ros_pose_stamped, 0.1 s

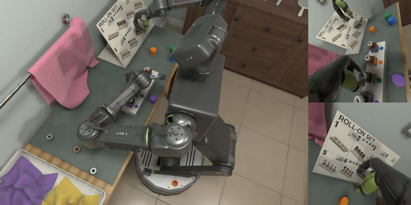R 351 -426 982, 0 1 -100, 91 -42 -1, 33, tips 15 23 124, 23 71 125, 6 71 125, -10 41 66, -21 39 60. L 284 -105 901, 7 4 -100, -50 87 0, 11, tips 15 -28 124, 15 -64 125, 7 -45 63, -10 -43 56, -22 -42 51. Base. Camera 95 491 1836, 7 -49 -87, -97 -25 6
right_pose: {position: {x: 0.3515, y: -0.4265, z: 0.9824}, orientation: {x: -0.843, y: -0.537, z: 0.000, w: 0.003}}
right_gripper: {position: 0.0329}
right_thumb: {thumb_x: 0.0151, thumb_y: 0.0229, thumb_z: 0.1244}
right_index: {index_x: 0.0234, index_y: 0.0707, index_z: 0.1251}
right_middle: {middle_x: 0.0063, middle_y: 0.0708, middle_z: 0.1250}
right_ring: {ring_x: -0.0097, ring_y: 0.0406, ring_z: 0.0657}
right_little: {little_x: -0.0213, little_y: 0.0392, little_z: 0.0596}
left_pose: {position: {x: 0.2845, y: -0.1050, z: 0.9006}, orientation: {x: -0.259, y: 0.965, z: 0.012, w: 0.041}}
left_gripper: {position: 0.0114}
left_thumb: {thumb_x: 0.0152, thumb_y: -0.0279, thumb_z: 0.1242}
left_index: {index_x: 0.0151, index_y: -0.0640, index_z: 0.1250}
left_middle: {middle_x: 0.0066, middle_y: -0.0446, middle_z: 0.0626}
left_ring: {ring_x: -0.0098, ring_y: -0.0428, ring_z: 0.0561}
left_little: {little_x: -0.0218, little_y: -0.0416, little_z: 0.0511}
base: {forward: 0.0000, left: 0.0000, turn_left: 0.000}

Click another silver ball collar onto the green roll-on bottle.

right_pose: {position: {x: 0.3516, y: -0.4265, z: 0.9824}, orientation: {x: -0.843, y: -0.537, z: 0.000, w: 0.003}}
right_thumb: {thumb_x: 0.0152, thumb_y: 0.0227, thumb_z: 0.1244}
right_index: {index_x: 0.0236, index_y: 0.0704, index_z: 0.1250}
right_middle: {middle_x: 0.0063, middle_y: 0.0711, middle_z: 0.1258}
right_ring: {ring_x: -0.0097, ring_y: 0.0406, ring_z: 0.0655}
right_little: {little_x: -0.0211, little_y: 0.0386, little_z: 0.0593}
left_pose: {position: {x: 0.2851, y: -0.1059, z: 0.8997}, orientation: {x: -0.259, y: 0.965, z: 0.012, w: 0.041}}
left_gripper: {position: 0.0000}
left_thumb: {thumb_x: 0.0165, thumb_y: -0.0441, thumb_z: 0.1199}
left_index: {index_x: 0.0179, index_y: -0.0488, index_z: 0.1200}
left_middle: {middle_x: 0.0066, middle_y: -0.0446, middle_z: 0.0625}
left_ring: {ring_x: -0.0099, ring_y: -0.0426, ring_z: 0.0560}
left_little: {little_x: -0.0215, little_y: -0.0416, little_z: 0.0510}
base: {forward: 0.0001, left: 0.0000, turn_left: 0.000}
